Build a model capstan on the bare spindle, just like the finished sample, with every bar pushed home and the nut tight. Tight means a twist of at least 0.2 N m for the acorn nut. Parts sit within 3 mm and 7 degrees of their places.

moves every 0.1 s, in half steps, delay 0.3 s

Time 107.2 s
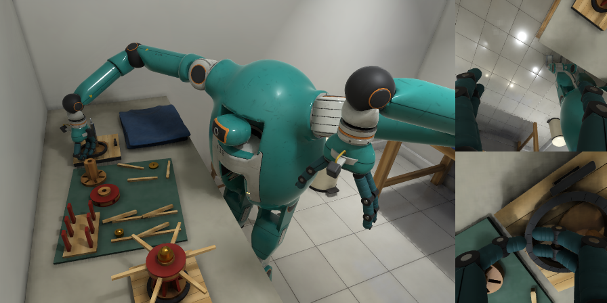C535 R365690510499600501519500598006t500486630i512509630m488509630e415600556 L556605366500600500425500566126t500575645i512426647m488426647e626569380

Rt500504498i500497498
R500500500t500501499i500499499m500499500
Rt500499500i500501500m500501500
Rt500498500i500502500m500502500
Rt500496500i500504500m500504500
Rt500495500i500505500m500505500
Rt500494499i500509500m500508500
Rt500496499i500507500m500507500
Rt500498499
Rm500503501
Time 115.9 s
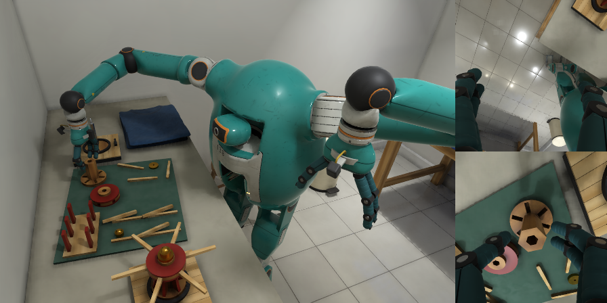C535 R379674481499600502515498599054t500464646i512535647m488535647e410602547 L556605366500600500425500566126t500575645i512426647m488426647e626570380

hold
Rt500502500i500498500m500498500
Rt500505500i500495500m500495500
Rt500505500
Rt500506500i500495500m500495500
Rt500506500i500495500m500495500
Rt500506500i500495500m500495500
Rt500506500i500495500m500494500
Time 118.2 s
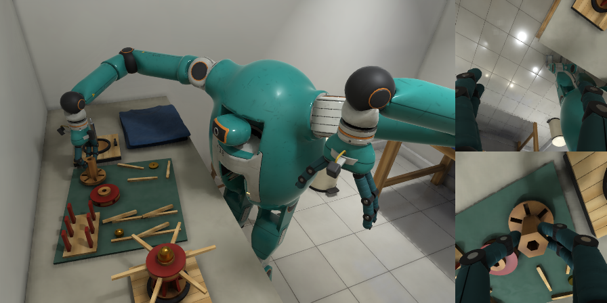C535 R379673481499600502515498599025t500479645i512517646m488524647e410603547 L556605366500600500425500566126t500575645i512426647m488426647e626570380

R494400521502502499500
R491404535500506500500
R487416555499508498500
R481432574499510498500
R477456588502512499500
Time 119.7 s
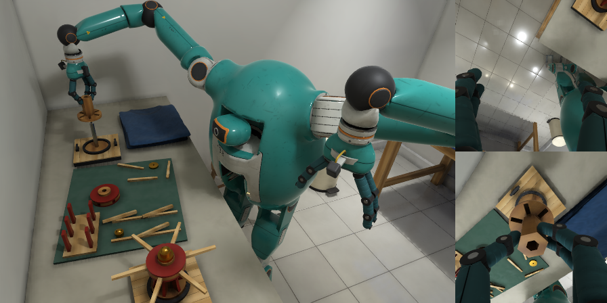C535 R367635530500600501536499593025t500478645i512517646m488524647e431564563 L556605367500600500425500566126t500575645i512426647m488426647e626570380

hold
R498504501498504501500
R498512501497506499500
R498522501
R500530500
R500526500
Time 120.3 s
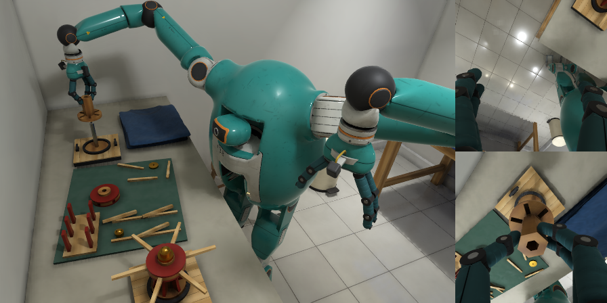C535 R367635530500600502537498593025t500478645i512517646m488524647e431564563 L556605366500600500425500566126t500575645i512426647m488426647e626570380

R500518500
R500516500
R500516500
hold
hold
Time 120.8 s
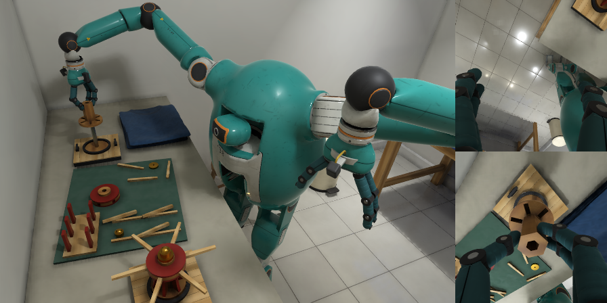C535 R366642530501600501539499592025t500478645i512517646m488524647e430565563 L556605366500600500425500566126t500575645i512426647m488426647e626570380

hold
hold
R500526500
R500552500
R499564498
R500562500
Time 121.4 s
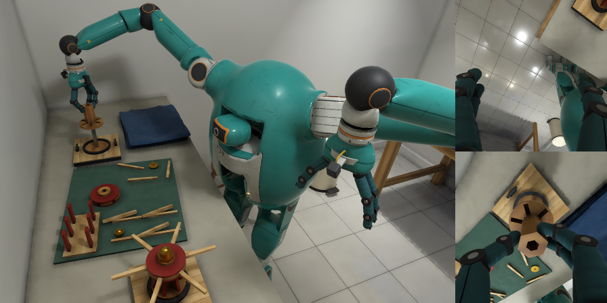C535 R367644530501600501539499592025t500478645i512517646m488524647e430566563 L556605366500600500425500566126t500575645i512426647m488426647e626570380

R500560500
R500562500
R498556501
R498544501
R498530501
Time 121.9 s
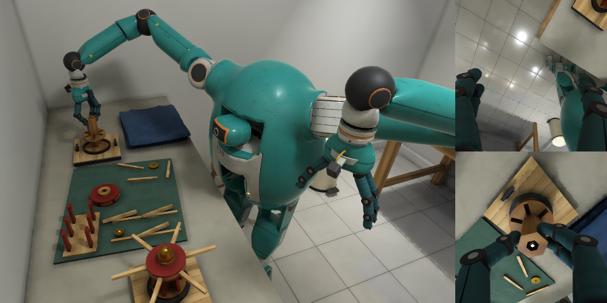C535 R367660530501600501538498592025t500478645i512517646m488524647e426571562 L556605366500600500425500566126t500575645i512426647m488426647e626570380

R498522501
hold
R497504499
hold
hold
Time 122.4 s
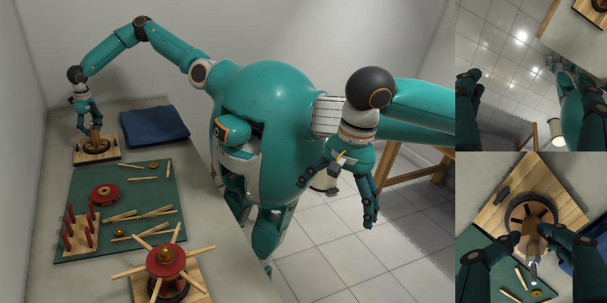C535 R366671530501600501539498592024t500478645i512516646m488524647e423577561 L556605366500600500425500566126t500575645i512426647m488426647e626570380

Rt500506498i500496499m500494499
Rt500499500i500499500m500499500
Rt500498500i500502500m500501500
Rt500497500i500503500m500503500
Rt500496500i500504500m500503500
Rt500493500i500511500m500507500
Rt500492500i500513500m500509499
Rm500506499
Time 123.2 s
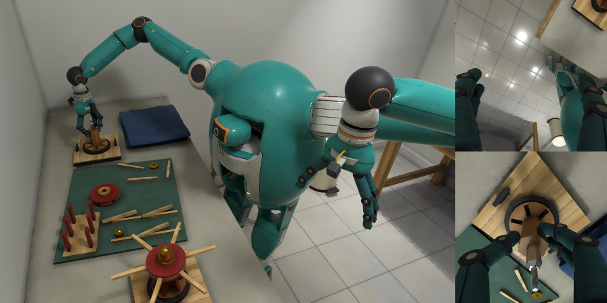C535 R366671530501600501538498592029t500476645i512518646m488527647e422577561 L556605366500600500425500566126t500575645i512426647m488426647e626570380

Rt500496500m500501500
Rm500498500
R501480502
R501448502
R500420500
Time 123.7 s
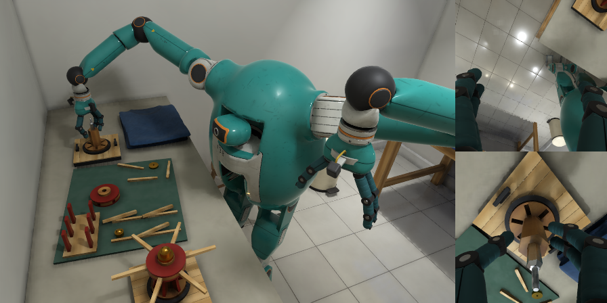C535 R366671529501600501538498592048t500468646i512531646m488534647e422577561 L556605366500600500425500566126t500575645i512426647m488426647e626570380

R501406497
R502426499
R500466500
hold
hold
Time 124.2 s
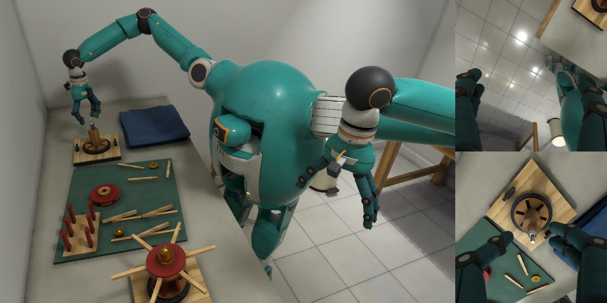C535 R366653529501600501539499592048t500467646i512532646m488532647e427570562 L556605366500600500425500566126t500575645i512426647m488426647e626570380

hold
R508488455497504497500t500509500i500492500m500492500
R513476409492506494500t500512500i500489500m500488500
R516482391492508494500t500512500i500489500m500488500
R516492387492510494500t500511500i500489500m500488500
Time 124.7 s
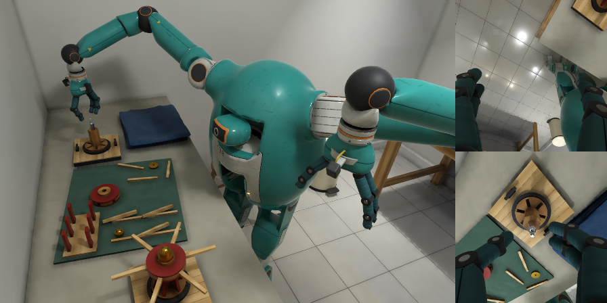C535 R366651529501600501539499592048t500467646i512532646m488532647e428568562 L556605366500600500425500566126t500575645i512426647m488426647e626570380

R518498386491508492500t500504499i500498500m500498500
R516498387491508492500t500503500i500498500m500497500
R516500387492508494500t500502500i500499500m500498500
R516500387491508492500t500507498i500495499m500494498e460550444
R518500386491508492500t500501500i500499500m500499500
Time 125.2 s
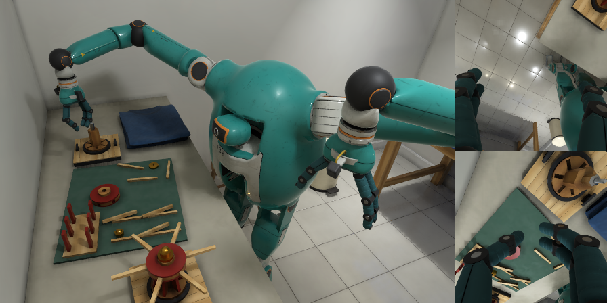C535 R371648498507599492546503589020t500482645i512519646m488519647e419580558 L556605366500600500425500566126t500575645i512426647m488426647e626570380

R516500387491508492500t500505498i500496499m500496499
R516504387491508492500t500498501i500499501m500500501
R517502389491508492500t500502500i500498500m500498500
R517508389493508492500t500506498i500495498m500496498
R518520390494508494500t500498501i500499500m500501500
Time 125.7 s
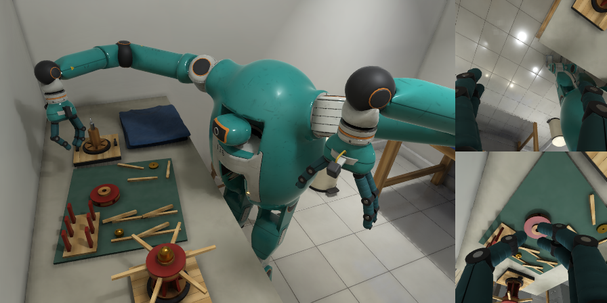C535 R376648466513598484553506584012t500486644i512516646m488515646e408595541 L556605366500600500425500566126t500575645i512426647m488426647e626569380

R516540397492508494500i500501501m500501501
R513560409492508494500
R509584434494506496500
R505592460
R503564484
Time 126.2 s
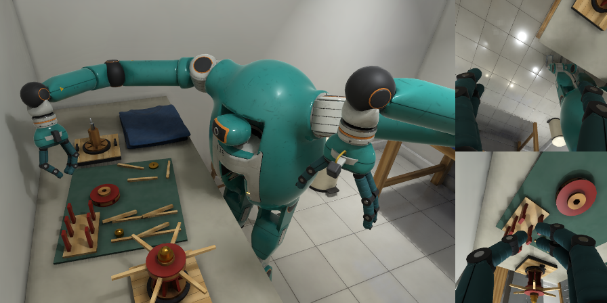C535 R381654436519595477560508580012t500485645i512514646m488514646e403605519 L556605366500600500425500566126t500575645i512426647m488426647e626569380

R501520496
hold
hold
R501514502
R499526503500498500500
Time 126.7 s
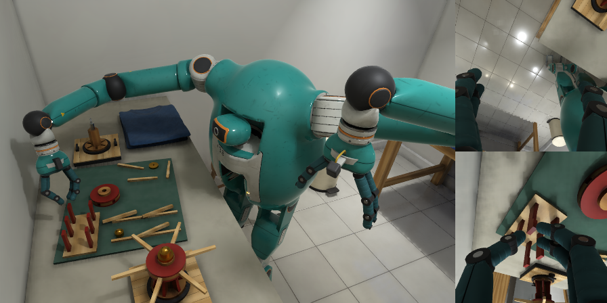C535 R382669428519595475561508579014t500484646i512515647m488515647e404614510 L556605367500600500425500566126t500575645i512426647m488426647e626569380

R499530503
R501524502
R500514500
R500504500
hold
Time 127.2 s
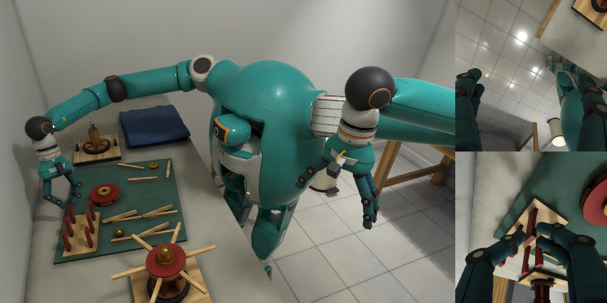C535 R382674429520595475560508579014t500484646i512515647m488515647e405616510 L556605366500600500425500566126t500575645i512426647m488426647e626569380

hold
Rt500505500i500495500m500495500
Rm500494500
Rt500505500i500494500
Rt500505500i500494500m500494500
Rt500505500i500494500m500494500
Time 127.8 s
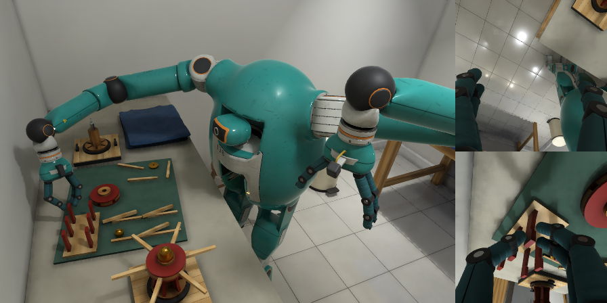C535 R382675429519595475560509579010t500486646i512514647m488513647e405616510 L556605366500600500425500566126t500575645i512426647m488426647e626569380

Rt500501499i500499499m500498499
Rt500505497i500497498m500495497
Rt500510495i500495497m500491495
Rt500513494i500492496m500489495
Rt500511495
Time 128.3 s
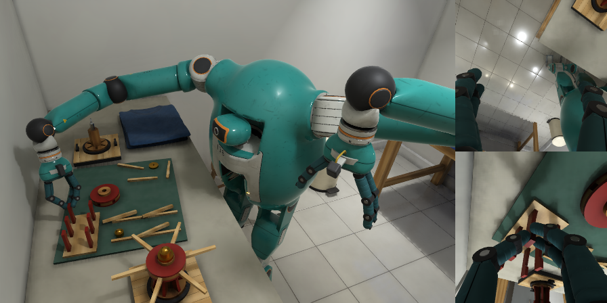C535 R382675429519595475560509579001t500490646i512507647m488509648e405616510 L556605366500600500425500566126t500575645i512426647m488426647e626569380

Rt500510495m500488495
hold
hold
R500488500
R500470500
R498436507501498502500
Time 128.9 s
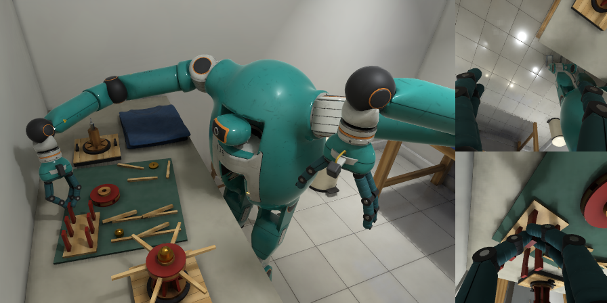C535 R382675429519595475560509579000t500493644i512502644m488509647e405616510 L556605366500600500425500566126t500575645i512426647m488426647e626569380

R495408516501494502500
R489400537501488502500
R486410560503480501500
R481434580505472502500
R477452592503468503500
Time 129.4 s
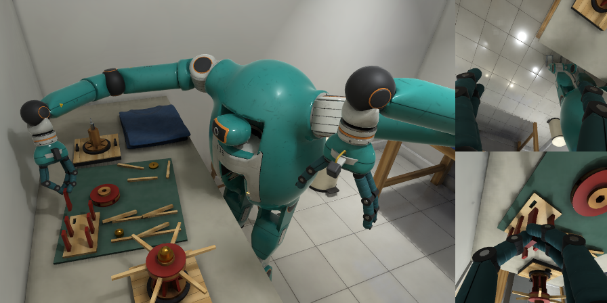C535 R382659431519595475558509581000t500493644i512502644m488509647e404610512 L556605366500600500425500566126t500575645i512426647m488426647e626569380

R473474602503466501500
R473488606504464501500
R473496608504464501500
R473500608503462501500
R473502608503462501500t500509496m500487494
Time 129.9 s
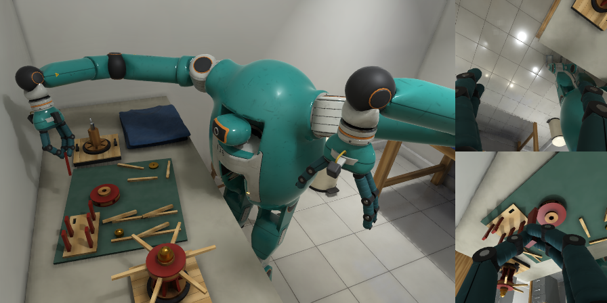C535 R375645456523596484533508594000t500493644i512502644m488509647e404600525 L556605366500600500425500566126t500575645i512426647m488426647e626569380

R472500609504464499500
R471500607504464499500
R471502607502462499500
R473500608501462497500
R473500608502464495500
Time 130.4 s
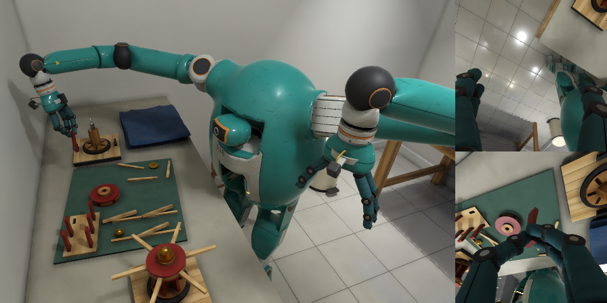C535 R368645486526596495499506600000t500493644i512502644m488509647e407596539 L556605366500600500425500566126t500575645i512426647m488426647e626569380

R472502609502464495500
R472506605502464495500
R477530592501468496500
R481560574501474496500
R489586542501484497500
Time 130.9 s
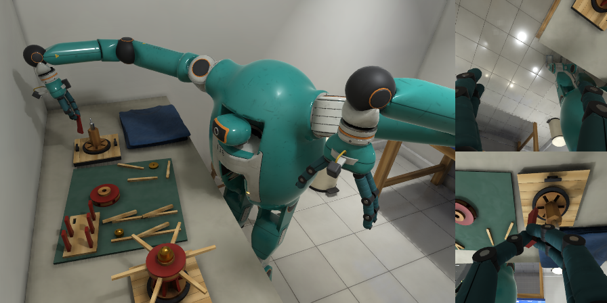C535 R360645516530595506465505594000t500493644i512502644m488509647e410593546 L556605366500600500425500566126t500575645i512426647m488426647e626569380

R496596514
R501564502
R500520500
hold
hold
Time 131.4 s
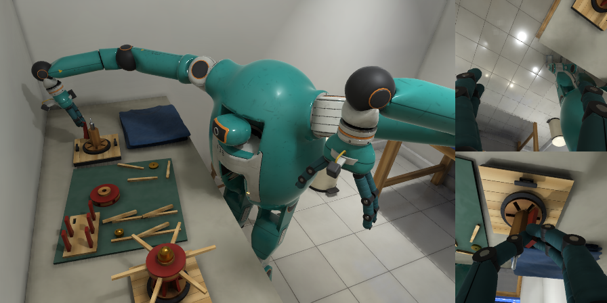C535 R357664530532594511451506587000t500493644i512502644m488509647e409600546 L556605366500600500425500566126t500575645i512426647m488426647e626569380

R507506496499502503500
R515512493499506503500
R511508496
hold
hold
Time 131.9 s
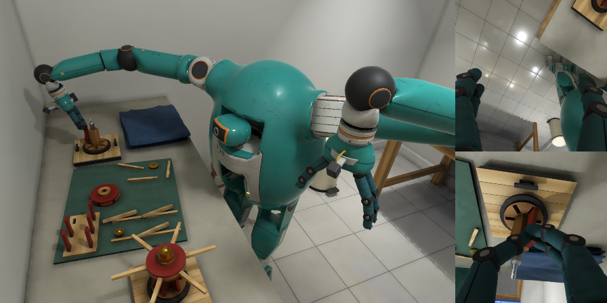C535 R358666529530595510452506588000t500493644i512502644m488509647e410600547 L556605366500600500425500566126t500575645i512426647m488426647e626569380

R502502499
R504504501
R503506501
R500510500
Rm500486494
hold
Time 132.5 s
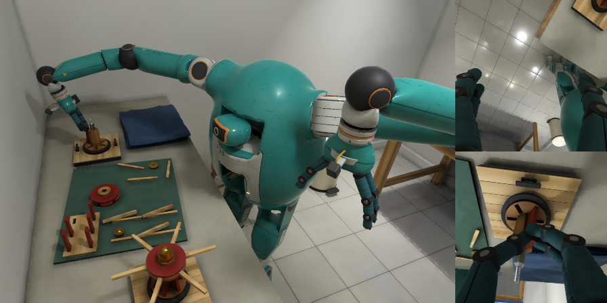C535 R359667529530595510453506588000t500493644i512502644m488509647e411600549 L556605366500600500425500566126t500575645i512426647m488426647e626569380

R500500500
hold
hold
R500506500
R500510500
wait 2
